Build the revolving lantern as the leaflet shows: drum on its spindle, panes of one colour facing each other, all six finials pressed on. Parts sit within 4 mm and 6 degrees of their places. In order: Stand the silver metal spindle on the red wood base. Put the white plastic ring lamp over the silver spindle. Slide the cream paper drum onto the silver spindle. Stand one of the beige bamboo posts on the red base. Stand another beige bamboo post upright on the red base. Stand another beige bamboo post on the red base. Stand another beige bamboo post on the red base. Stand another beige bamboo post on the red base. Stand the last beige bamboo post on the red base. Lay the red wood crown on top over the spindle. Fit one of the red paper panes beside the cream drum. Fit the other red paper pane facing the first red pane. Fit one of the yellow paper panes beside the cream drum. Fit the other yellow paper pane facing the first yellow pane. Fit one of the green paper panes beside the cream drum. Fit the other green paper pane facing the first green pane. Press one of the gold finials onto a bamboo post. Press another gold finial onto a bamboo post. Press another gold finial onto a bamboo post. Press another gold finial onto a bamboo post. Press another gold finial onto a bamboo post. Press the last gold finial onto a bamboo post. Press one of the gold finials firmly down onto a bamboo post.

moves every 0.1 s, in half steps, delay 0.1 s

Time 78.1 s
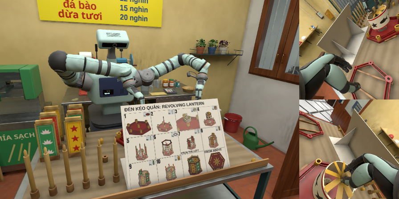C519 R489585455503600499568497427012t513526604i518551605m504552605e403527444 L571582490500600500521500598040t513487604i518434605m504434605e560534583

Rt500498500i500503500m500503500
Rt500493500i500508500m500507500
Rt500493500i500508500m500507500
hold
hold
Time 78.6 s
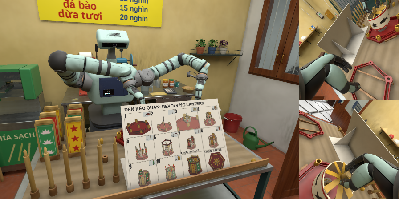C519 R489585455503600499568497427027t513520604i518559605m504559605e403527444 L571582490500600500521500598040t513487604i518434605m504434605e560534583

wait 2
Rt500498500i500501500m500502500
hold
R497494502
R497484502
R498468501
R498452501
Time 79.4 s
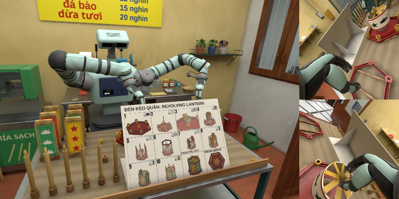C519 R489581455503600499568497427032t513517604i518561605m504562605e403526445 L571582490500600500521500598040t513487604i518434605m504434605e560534583

R496442501
R489436495500502500500
R480436485
R468448472500504500500
R456466458500508500500
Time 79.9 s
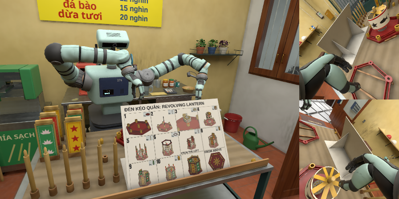C519 R484565450503600499566497425032t513517604i518561605m504562605e396519448 L571582490500600500521500598040t513487604i518434605m504434605e560534583

R444482449501510502500
R438492444501510502500
R437496442501510502500
R440496442498510501500
R441494444498510501500
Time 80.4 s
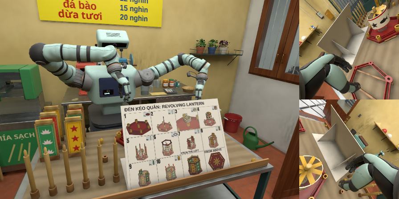C519 R470564435502600499560498420032t513517604i518561605m504562605e380521447 L571582490500600500521500598040t513487604i518434605m504434605e560534583

R441494444501510502500
R438494444501510502500
R436496440500510503500
R437496439500510503500
R440496437500512500500
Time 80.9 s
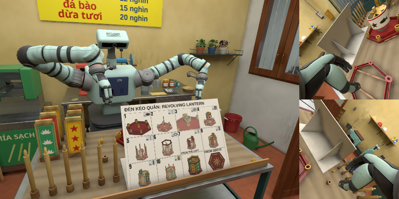C519 R452563416501600500551500414032t513517604i518561605m504562605e367524448 L571582490500600500521500598040t513487604i518434605m504434605e560534583

R442496438500512500500
R443496437498512501500
R446496438498512501500
R448498437498512501500
R447498432498512501500
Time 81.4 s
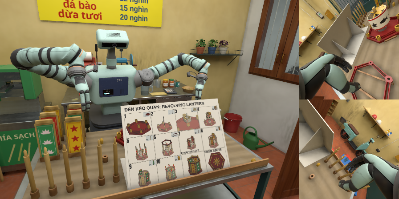C519 R438563397500600500541500409032t513517604i518561605m504562605e360527448 L571581490500600500521500598040t513487604i518434605m504434605e560534583

R444498432500512500500
R445502433500512500500
R449504435498512501500
R454500435497514500500
R454498435497514500500
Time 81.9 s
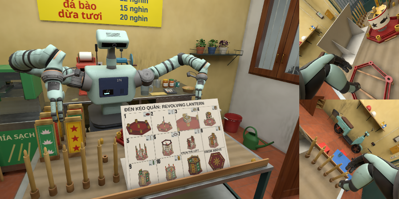C519 R426564379500600501530500405032t513517604i518561605m504562605e360530447 L571581490500600500521500598040t513487604i518434605m504434605e560534583

R451498434498512501500
R449500435498512501500
R454506439497512500500
R463514448497510500500
R478530469498506501500
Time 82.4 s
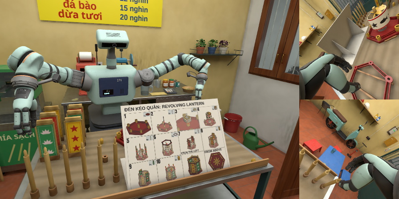C519 R414566362500600501520501402032t513517604i518561605m504562605e365534443 L571581490500600500521500598040t513487604i518434605m504434605e560534583

R489540488
R494536499
R497524502
R500510503
hold
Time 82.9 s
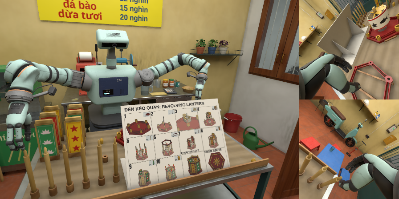C519 R412574360500600500519500402032t513517604i518561605m504562605e364538442 L571581490500600500521500598040t513487604i518434605m504434605e560534583

hold
R497506502
R497516502t500503500i499498500
R497528502t500508499i499496499m500498500
R496536501t500501500i499500500m500501500
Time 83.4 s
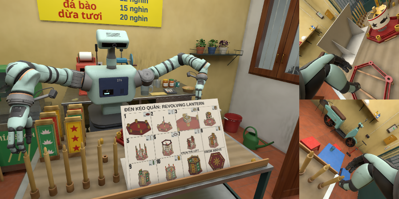C519 R412579360500600500519500402028t513520604i518559605m504562605e363539442 L571581490500600500521500598040t513487604i518434605m504434605e560534583

R496540501i500501500m500499500
R496538501
R497530502
R498520504499500498500
R498508504
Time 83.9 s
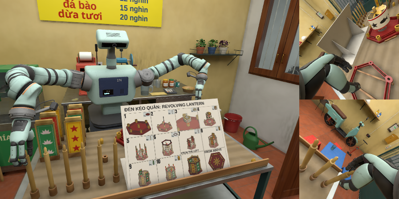C519 R412588359500600500519500402029t513519604i517560605m504561605e361543442 L571581490500600500521500598040t513487604i518434605m504434605e560534583

hold
R500498503
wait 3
Rt500505500i500495500m500495500
Rt500510500i500490500m500490500
Rt500511500i500489500m500489500
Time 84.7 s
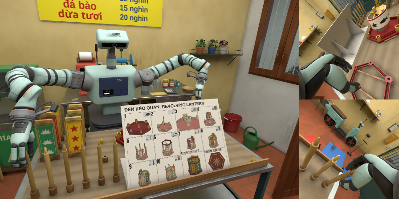C519 R412589360500600499519499402025t513521604i518558605m504558605e361544442 L571581490500600500521500598040t513487604i518434605m504434605e560534583

Rt500501500i500499500m499500500
Rt500506498i500496498m500499499
Rt501511497i500493498m500498499
Rt501513496i500491498m500495499
hold
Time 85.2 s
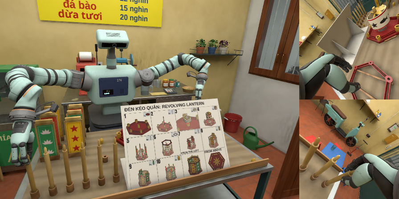C519 R412589360500600499519499402008t513530603i518550605m504552604e361544442 L571581490500600500521500598040t513487604i518434605m504434605e560534583

Rt501510497i499492497m500496499
Ri499492497
Rt501510497m501496499
R498490501t501511496
R500478500m500496498
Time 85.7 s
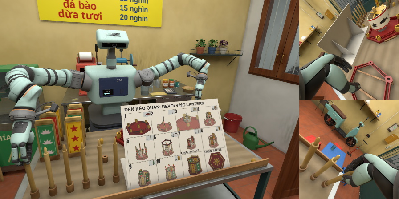C519 R412588359500600499519499402006t513531604i518549605m504551605e361543442 L571581490500600500521500598040t513487604i518434605m504434605e560534583

R500466500
R498454504
R504450519
R518456539500496500500
R529464555500494500500
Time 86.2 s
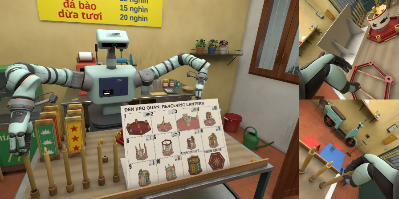C519 R413579362500600499519499402006t513531603i518549605m503551604e360538443 L571581490500600500521500598040t513487604i518434605m504434605e560534583

R537472567500494500500
R544480572502492499500
R545482574503490500500
R545480571503492500500
R544482569502492499500
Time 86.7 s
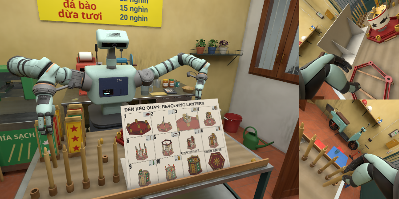C519 R425572382500600499527499404006t513532603i518549605m503551604e357533447 L571581490500600500521500598040t513487604i518434605m504434605e560534583

R547486567500490500500
R554490562500488500500
R560496558502486499500
R561500555503484500500
R561498552502484499500
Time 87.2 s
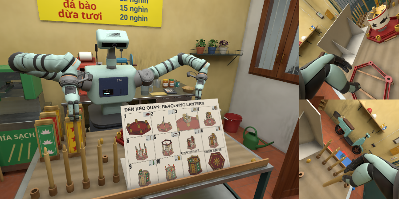C519 R439570398500600499537499407005t513532603i518548605m503551604e361530447 L571581490500600500521500598040t513487604i518434605m504434605e560534583

R564496553502484499500
R564494555500484500500
R564494555500486500500
R565494554502486499500
R567496550502486499500
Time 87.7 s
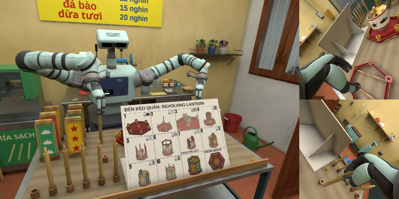C519 R459570415500600500551500414005t513532603i518548605m503551604e372527444 L571581490500600500521500598040t513487604i518434605m504434605e560534583

R568498545500488500500
R572496540499488498500
R574494536500488497500t501510497i499492497m501495498
R576496532500490497500
R576498532499490498500
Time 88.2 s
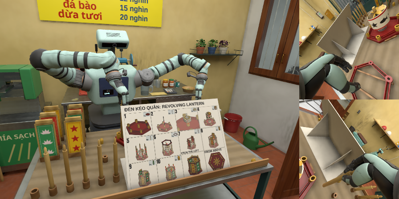C519 R480570425500600500560500420006t513531604i517548604m503551604e391526443 L571582490500600500521500598040t513487604i518434605m504434605e560534583

R575498533500490500500
R574498536499490498500
R573498537499490498500
R568498540499490498500
R562498546499490498500
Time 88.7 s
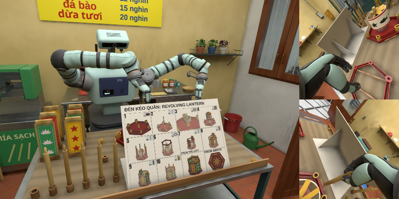C519 R500570435499600500567500426006t513531604i517548604m503550604e411526447 L571582490500600500521500598040t513487604i518434605m504434605e560534583

R549498556499488498500
R535500566499486498500
R522500575500486497500
R512494580502486499500
R505498573500488500500
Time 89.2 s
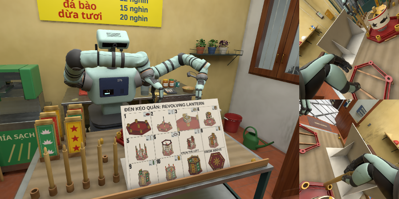C519 R511570455500600500577500436005t513531604i517548604m503550604e420525452 L571582490500600500521500598040t513487604i518434605m504434605e560534583

R500506559500490500500
R497514537
R496520515502498499500
R497518502
hold
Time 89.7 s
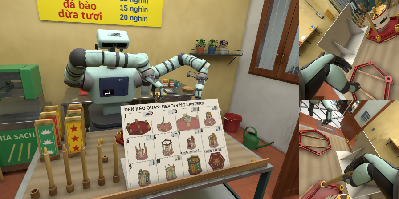C519 R511574463500600500580500439005t513531604i517548604m503550604e421525452 L571582490500600500521500598040t513487604i518434605m504434605e560534583

R497498502
hold
hold
hold
hold
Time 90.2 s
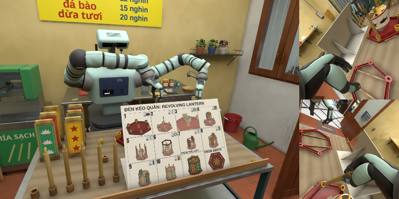C519 R511575463500600500580500439005t513531604i517548604m503550604e422525452 L571582490500600500521500598040t513487604i518434605m504434605e560534583

R494498499
R494498499
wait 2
R498498501
hold
R500500503498500501500
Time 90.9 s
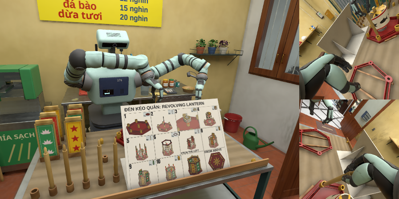C519 R511575463500600500580500439005t513531604i517548604m503550604e421526452 L571582490500600500521500598040t513487604i518434605m504434605e560534583

R502502503
R502500503497500500500
R500500503
R498500501
R497500500
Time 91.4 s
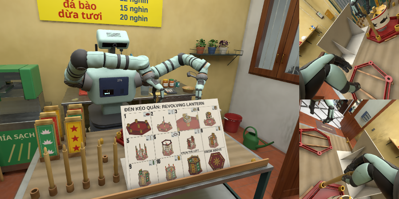C519 R512576463500600498580499439005t513531604i517548604m503550604e423526453 L571582490500600500521500598040t513487604i518434605m504434605e560534583

R496502501
R497504502
R497504502
R498504501
R498504501
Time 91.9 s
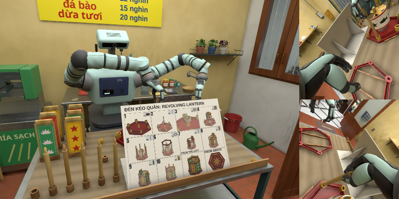C519 R512578463500600498580499439005t513531604i517548604m503550604e423527453 L571582490500600500521500598040t513487604i518434605m504434605e560534583

R496504501
R496504501
R496506501
R497508502
R497508502
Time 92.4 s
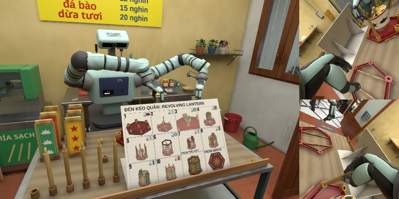C519 R512580463500600498579499439005t513531604i517548604m503550604e423528452 L571582490500600500521500598040t513487604i518434605m504434605e560534583

R497506502
R497506502
R498506501
R497506500
R496508501i500494498m501494498
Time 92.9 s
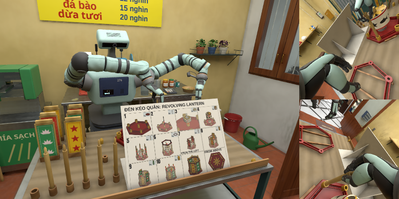C519 R513583463500600498580499439005t513531604i517548604m503550604e424529452 L571582490500600500521500598040t513487604i518434605m504434605e560534583

R497508502
R497508502
R497506502
R498506501t500509497i499495498m500495498
R498496501t501511496i499494498
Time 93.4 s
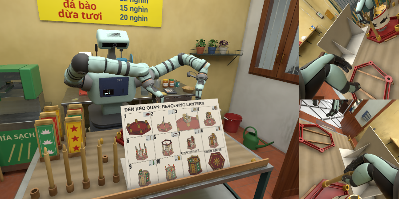C519 R512585463500600498580499439005t513531604i518547604m504550605e424530451 L571581490500600500521500598040t513487604i518434605m504434605e560534583

hold
hold
hold
hold
hold
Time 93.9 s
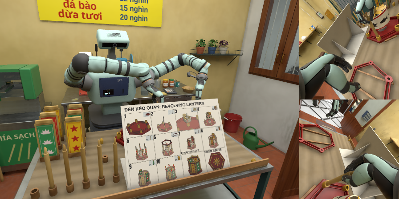C519 R512585463500600498580499439005t513531604i518548605m504550605e424530452 L571582490500600500521500598040t513487604i518434605m504434605e560534583

Rt500507498i500496499m500497499
Rt500501500i500499500m500499500
Rt500499500i500501500m500501500
Rt500499500i500502500m500502500
Rt500498500i500503500m500502500
Rt500498500i500503500m500503500
Rt500492500i500508500m500508500
Rt500490500i500510500m500509500
Rt500491500m500506500
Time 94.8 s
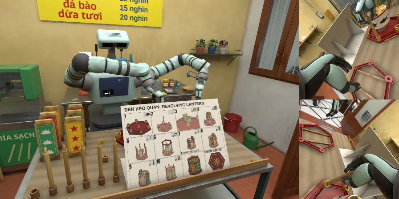C519 R513585463500600498580499439018t513525604i518554605m503557605e424530451 L571582490500600500521500598040t513487604i518434605m504434605e560534583

Ri500505500
hold
hold
Rt500499500
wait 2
R497484502
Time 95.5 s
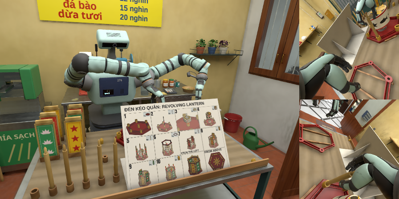C519 R513585463500600498580499439031t513517604i518561605m503561605e424530451 L571582490500600500521500598040t513487604i518434605m504434605e560534583

R498468504
R497452502
R496440498
R490432493
R481430487500502500500
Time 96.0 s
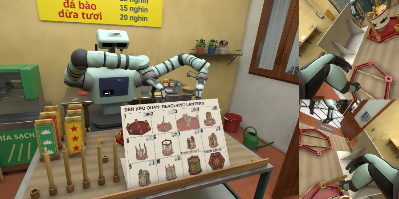C519 R512570462500600498579499439031t513517604i518561605m503561605e422523454 L571582490500600500521500598040t513487604i518434605m504434605e560534583

R465448475500506500500
R449466465500510500500
R433480454500512500500
R424490448501514502500
R422494442501514502500
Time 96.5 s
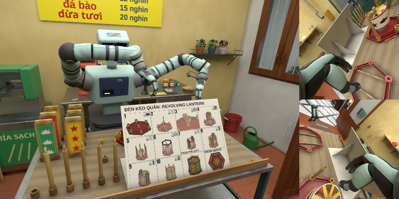C519 R498563452500600499573499432031t513517604i518561605m503561605e407519450 L571582490500600500521500598040t513487604i518434605m504434605e560534583

R423496440500514500500
R421496443500514500500
R421496448501514502500
R421496448501514502500
R419496445501514502500e435514495
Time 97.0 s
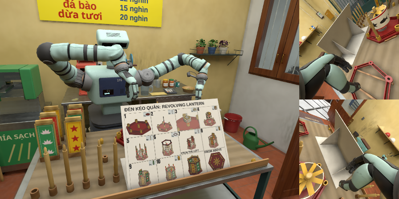C519 R477563435500600499564499423031t513517604i518561605m503561605e387520447 L571582490500600500521500598040t513487604i518434605m504434605e560534583

R422494445501514502500
R423492444498514501500
R425494446498514501500
R423498447500514500500
R426498444500514500500
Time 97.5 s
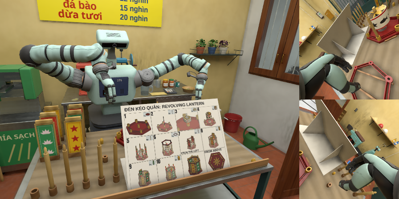C519 R456562419500600500553500415031t513517604i518561605m503561605e369523447 L571582490500600500521500598040t513487604i518434605m504434605e560534583

R431498441501514502500
R438498436501514502500
R446500431500514500500
R453502423498512501500
R459502418498512501500
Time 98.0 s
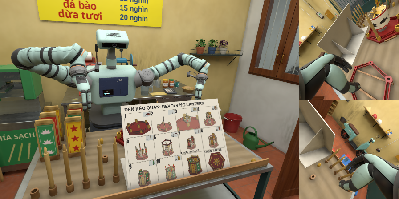C519 R441563399500600501542501409031t513517604i518561605m503561605e362527448 L571581490500600500521500598040t513487604i518434605m504434605e560534583

R459502418497512500500
R458500420497512500500
R457500418498512501500
R458502417498512501500
R461504417497512500500
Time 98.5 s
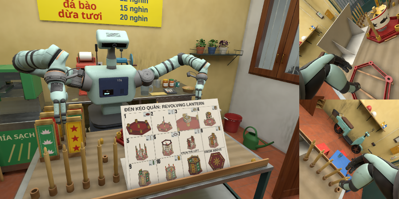C519 R430564375500600501531501405031t513517604i518561605m503561605e366531444 L571581490500600500521500598040t513487604i518434605m504434605e560534583

R464508422497510500500
R476526449497506500500
R487540478497504500500
R494538495
R497528502
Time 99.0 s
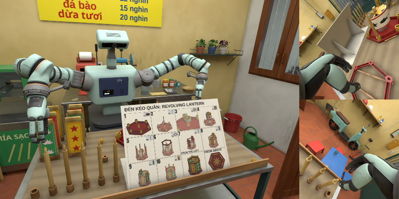C519 R425572363500600500526500403031t513517604i518561605m503561605e370536441 L571582490500600500521500598040t513487604i518434605m504434605e559534583

R499514506
hold
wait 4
R500498503
hold
hold
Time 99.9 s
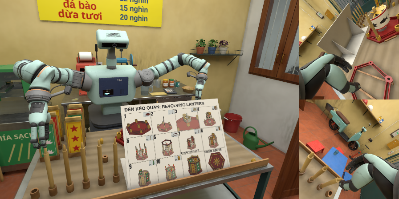C519 R425574363500600500526500403031t513517604i518561605m503561605e369537441 L571581490500600500521500598040t513487604i518434605m504434605e560534583

R498496504
hold
R497498502
R497506502
R495516503i500501500
R495528503i500500501
R494536502i500501500
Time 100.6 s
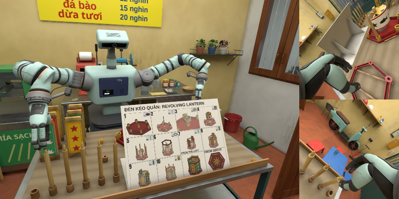C519 R425577363500600500526500403031t513517604i518561605m503561605e368539441 L571581490500600500521500598040t513487604i518434605m504434605e560534583

R495542503t500504500i500498500m500499500
R496540505t500501500
R498532504t500503500i500497500
R498520501t500499500i500499500
R500510503i500501500
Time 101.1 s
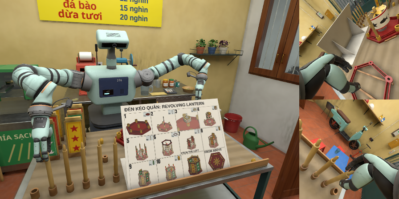C519 R424588364500600500526500403027t513520604i518559605m503560605e366543440 L571581490500600500521500598040t513487604i518434605m504434605e560534583

Ri500501500
hold
hold
Rt500505500i500495500m500495500
Rt500511500i500489500m500489500
R498498501t500511500i500489500m500489500
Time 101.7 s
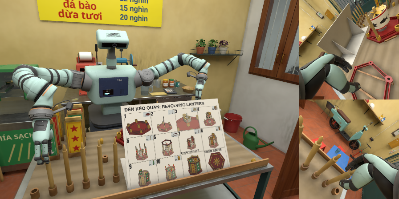C519 R424589364500600500526500403021t513522604i518556605m503556605e366543440 L571581490500600500521500598040t513487604i518434605m504434605e560534583

Rt500503500i500498500m500499500
Rt501508498i499495498m500498499
Rt500501500i500498500m500499500
Rt501506498i500494499m500496499
Rt501509497i500492498m500495499
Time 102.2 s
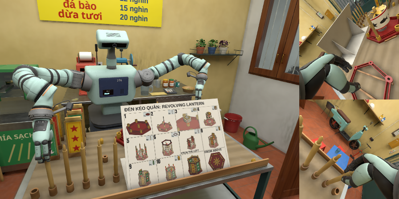C519 R424589364500600500526500403009t513529604i518549605m503551605e366543440 L571581490500600500521500598040t513487604i518434605m504434605e560534583

Rt501511496
Rt501511496i499493497m501495498
hold
hold
R498484504t501511496m500495498
